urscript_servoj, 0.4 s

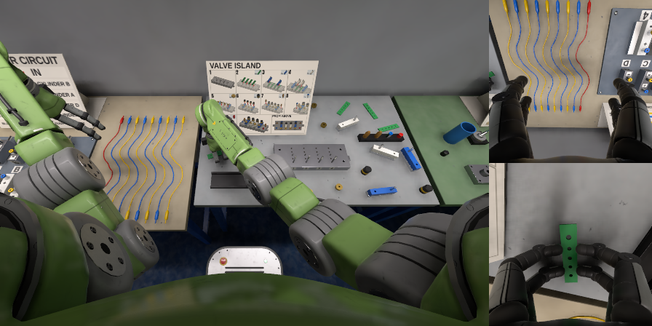R joints -34 31 28 27 147 104 -19, 538 112 2, 0 0 -100, -94 -34 0, 16, tips 18 -17 130, 18 15 130, -18 16 130, -18 -17 131. L joints 39 16 84 16 66 -155 -63, 466 516 258, 0 0 -100, 0 100 0, 126, tips 18 74 147, 18 -74 147, -18 -74 147, -18 74 147. Torso joints 775. Base. Head 0 62. Camera 98 3 752, 47 0 -88, 0 -100 0
servoj([-0.5953, 0.5365, 0.4918, 0.4787, 2.5665, 1.8228, -0.3251]) # right
rq_move(222) # right
set_thumb([0.018, -0.017, 0.130]) # right
set_index([0.018, 0.015, 0.130]) # right
set_middle([-0.018, 0.016, 0.130]) # right
set_ring([-0.018, -0.017, 0.131]) # right
servoj([0.6894, 0.2760, 1.4584, 0.2857, 1.1601, -2.7138, -1.1003]) # left
rq_move(0) # left
set_thumb([0.018, 0.074, 0.147]) # left
set_index([0.018, -0.074, 0.147]) # left
set_middle([-0.018, -0.074, 0.147]) # left
set_ring([-0.018, 0.074, 0.147]) # left
set_torso([0.775])
set_base([0.000, 0.000, 0.0000])
set_head([0.0006, 1.0822])

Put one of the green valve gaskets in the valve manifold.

servoj([-0.5520, 0.3669, 0.7213, 0.5792, 2.4615, 2.0425, -0.3153]) # right
rq_move(252) # right
set_thumb([0.018, -0.016, 0.130]) # right
set_index([0.018, 0.010, 0.128]) # right
set_middle([-0.018, 0.011, 0.128]) # right
set_ring([-0.018, -0.010, 0.128]) # right
servoj([0.6893, 0.2731, 1.4630, 0.2849, 1.1612, -2.7152, -1.0990]) # left
set_base([0.000, 0.000, 0.0002])
set_head([0.0001, 1.0810])
